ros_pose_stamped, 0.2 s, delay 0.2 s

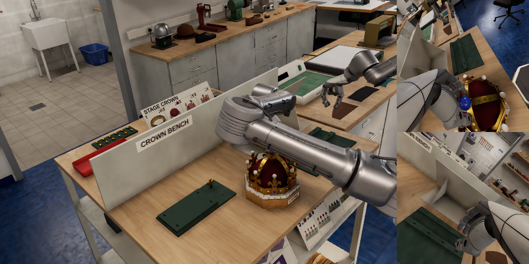R 571 -355 1101, -1 0 -100, 100 0 -1, 20, tips 16 33 134, 26 69 136, 7 69 135, -11 44 71. L 590 34 1069, -8 33 -94, -28 90 34, 44, tips 14 -21 134, 26 -81 135, 6 -81 135, -11 -44 71. Base. Camera -81 898 1797, 68 -53 -50, -66 -74 -11
right_pose: {position: {x: 0.5711, y: -0.3554, z: 1.1005}, orientation: {x: -0.707, y: -0.707, z: 0.000, w: 0.003}}
right_gripper: {position: 0.0200}
right_thumb: {thumb_x: 0.0156, thumb_y: 0.0325, thumb_z: 0.1342}
right_index: {index_x: 0.0258, index_y: 0.0687, index_z: 0.1356}
right_middle: {middle_x: 0.0069, middle_y: 0.0688, middle_z: 0.1351}
right_ring: {ring_x: -0.0107, ring_y: 0.0436, ring_z: 0.0712}
left_pose: {position: {x: 0.5899, y: 0.0342, z: 1.0694}, orientation: {x: 0.148, y: -0.974, z: -0.173, w: 0.017}}
left_gripper: {position: 0.0436}
left_thumb: {thumb_x: 0.0137, thumb_y: -0.0209, thumb_z: 0.1338}
left_index: {index_x: 0.0261, index_y: -0.0806, index_z: 0.1353}
left_middle: {middle_x: 0.0063, middle_y: -0.0809, middle_z: 0.1353}
left_ring: {ring_x: -0.0106, ring_y: -0.0435, ring_z: 0.0708}
base: {forward: 0.0000, left: 0.0000, turn_left: 0.000}

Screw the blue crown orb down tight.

right_gripper: {position: 0.0199}
right_thumb: {thumb_x: 0.0160, thumb_y: 0.0320, thumb_z: 0.1342}
right_index: {index_x: 0.0258, index_y: 0.0686, index_z: 0.1356}
right_middle: {middle_x: 0.0070, middle_y: 0.0691, middle_z: 0.1352}
right_ring: {ring_x: -0.0107, ring_y: 0.0436, ring_z: 0.0713}
left_pose: {position: {x: 0.5913, y: 0.0351, z: 1.0698}, orientation: {x: 0.557, y: -0.813, z: -0.146, w: 0.086}}
left_gripper: {position: 0.0439}
left_thumb: {thumb_x: 0.0139, thumb_y: -0.0210, thumb_z: 0.1339}
left_middle: {middle_x: 0.0062, middle_y: -0.0801, middle_z: 0.1353}
left_ring: {ring_x: -0.0106, ring_y: -0.0435, ring_z: 0.0709}
